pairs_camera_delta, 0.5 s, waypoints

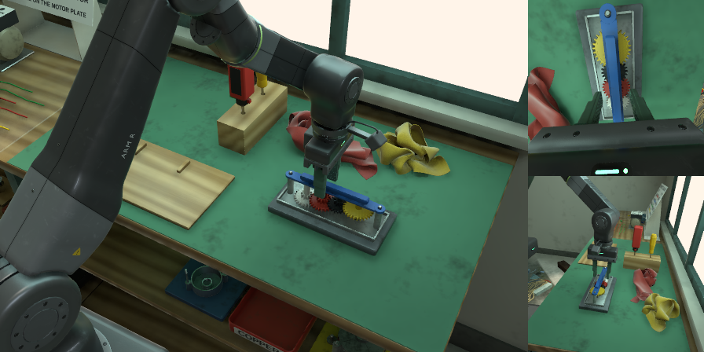R 118 13 1073, 1 73 68, -51 59 -63, 44. Base. Camera 826, -1 -73 -68

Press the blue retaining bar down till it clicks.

position x=-3 y=-17 z=-20 | base forward=+0 left=+0 turn_left=+0.0
